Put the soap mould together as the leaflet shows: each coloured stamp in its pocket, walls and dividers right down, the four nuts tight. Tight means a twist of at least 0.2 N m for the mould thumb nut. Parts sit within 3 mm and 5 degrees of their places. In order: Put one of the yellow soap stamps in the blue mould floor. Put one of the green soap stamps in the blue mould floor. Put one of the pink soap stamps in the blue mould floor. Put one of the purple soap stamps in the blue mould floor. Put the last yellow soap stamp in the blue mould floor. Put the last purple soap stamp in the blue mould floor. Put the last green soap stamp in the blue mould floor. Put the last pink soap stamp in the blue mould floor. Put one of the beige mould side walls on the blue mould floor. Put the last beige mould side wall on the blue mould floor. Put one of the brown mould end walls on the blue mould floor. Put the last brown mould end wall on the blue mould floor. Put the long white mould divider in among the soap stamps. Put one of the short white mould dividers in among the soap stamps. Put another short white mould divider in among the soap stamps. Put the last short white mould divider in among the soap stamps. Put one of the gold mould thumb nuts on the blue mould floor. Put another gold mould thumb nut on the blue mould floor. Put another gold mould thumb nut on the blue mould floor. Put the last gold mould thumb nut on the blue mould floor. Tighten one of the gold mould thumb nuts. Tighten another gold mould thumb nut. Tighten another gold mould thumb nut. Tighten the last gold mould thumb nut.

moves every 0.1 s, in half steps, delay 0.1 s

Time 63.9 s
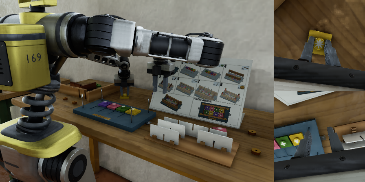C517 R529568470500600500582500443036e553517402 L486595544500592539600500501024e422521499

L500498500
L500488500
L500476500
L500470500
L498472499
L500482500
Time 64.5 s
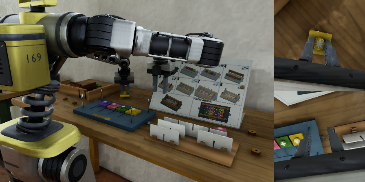C517 R529568470500600500582500443036e553517402 L486591544500592539600500501023e421519500

hold
hold
hold
L500488500
L500470500
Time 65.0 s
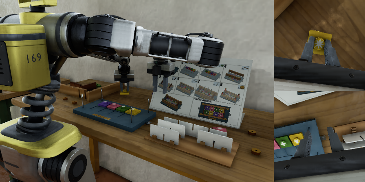C517 R529568470500600500582500443036e553517402 L486588544499592539600500501023e420517501

L500448500
L500434500
L497430501
L498434499
L500448500
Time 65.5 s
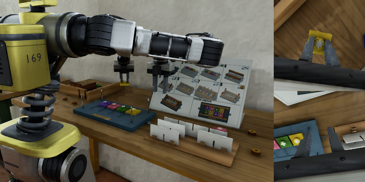C517 R529568470500600500582500443036e553517402 L485572544500592539600500501023e417508504

L500464500
L500482500
hold
hold
B500500501
B500500509
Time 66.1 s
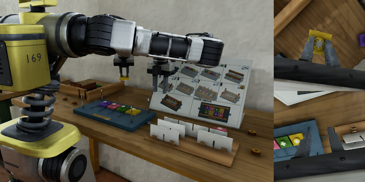C517 R529568470500600500582500443036e553517402 L485567544499592539600500501023e417505504

B500500525
R499500502 L497500501 B500500542
R499500504 L497500503 B500500556
B500500565
R497500501 B500500568
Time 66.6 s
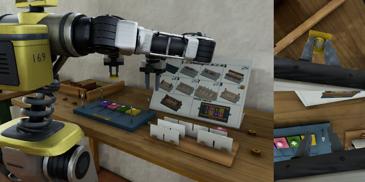C517 R519568483500600500589500454036e553517416 L466567551494592538599500515023e406505503

L498500499 B500500565
R500500500 B500500557
B500500544
R503500499 L503498499 B500500527
L504498499
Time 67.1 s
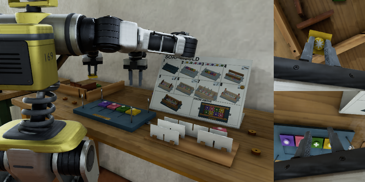C517 R500568502500600500597500474036e546517447 L434567556487592536594500535023e383505496

R503500497
L504500499
hold
hold
hold
hold
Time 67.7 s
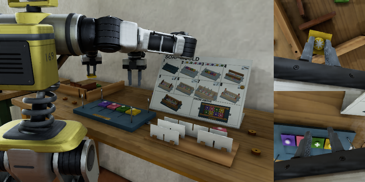C517 R500568501500600500597500474036e547517446 L435567556486592536594500535023e384505496

R505502508504508499500 L507500481500506500500
R511504521508518496500 L517502459500514500500
R519506535512530496500 L529502434500524500500
R525508543517538494500 L537502416500530500500
R529508549519542490500 L541502404500534500500
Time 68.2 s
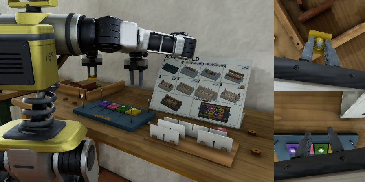C517 R503569507503600507591500459036e546517446 L439567546491592538597500523023e380504496

R531510554519544490500 L544502399499536502500
R534510557517546487500 L544504397497538501500
R539510561518546485500 L544504397498538499500
R542510566516546485500 L544504397500536500500
R545514570514544484500 L545504395500536500500
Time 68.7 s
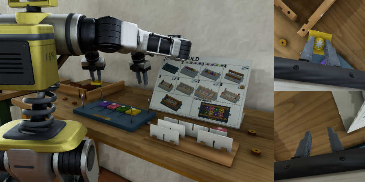C517 R513572522520596518567500426036e543519451 L450568519504592539599500490023e377501496

R548514573512538485500 L547504396500536500500
R545514570509530488512e461502548 L546506398498538499500
R533510555505518491500 L544512397498538499500
R522506538 L542520398500536500500
R517504530 L538536407500532500500
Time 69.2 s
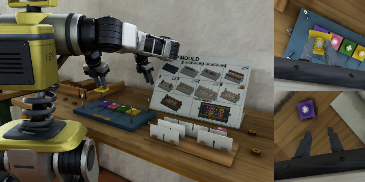C517 R524576538535592517544500410036e534521462 L462570491517592535590500457023e385501495

R518506532 L534550425500526500500
R525512543500500500500 L519552454498516499500
R529520553 L508542479
R525526548 L501524496500502500500
R516526531
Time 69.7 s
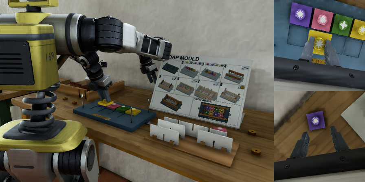C517 R530579549535592517544500410048e528522469 L467581477522592532582500443023e394508493

R508516514 L500500500
hold
hold
R506514502 L500514500
R512532507500502500500 L500528500
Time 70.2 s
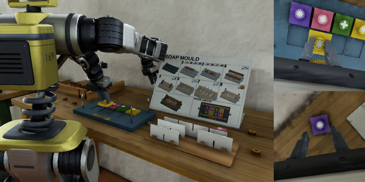C517 R532583552535592517544500410048e523523472 L467582477522592532582500443023e395509493

R516546508 L501534503
R518550509 L499532502
R516542508 L500526500498500499500
R512530507 L500520500
R507516505 L500512500
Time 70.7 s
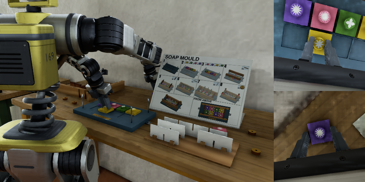C517 R536593554535592516543500410048e518527474 L467590478523592531582499443023e396512492

R502506501
hold
hold
hold
R500500500500502500460
R500500500500502500460
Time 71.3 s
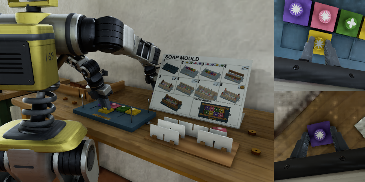C517 R536595554535592517543500410048e517528474 L467590478522592532582500443023e396513492

R500500500500500500460
R500500500500500500490
R500494500500500500490
R500480500500500500490
R502472501
